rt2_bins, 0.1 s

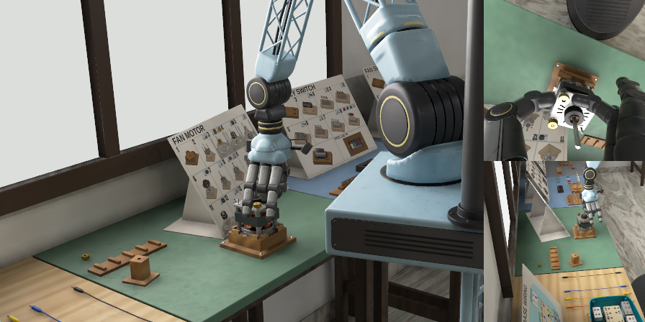R 488 -289 919, 0 0 -100, -2 100 0, 25, tips 0 -26 157, 30 101 174, 0 22 160, -30 103 173. Base. Camera -184 1257 1524, 42 -86 -29, -90 -42 -6

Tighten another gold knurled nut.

0 128 128 128 128 130 153 214 128 128 128 128 130 126 128 128 128 128 131 126 128 128 128
